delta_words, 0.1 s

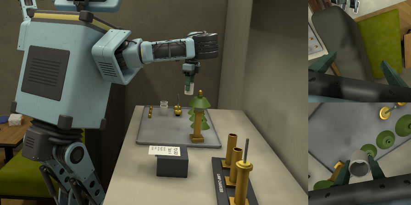R 188 351 1499, -1 100 0, 46 0 89, 42. L -376 170 1794, 0 100 0, -84 0 54, 110. Base. Camera 1382, 1 28 96, 100 -4 0

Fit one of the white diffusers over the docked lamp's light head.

R right 41 up 7 near 31 cw 5 close 4 L right 0 tipaway 0
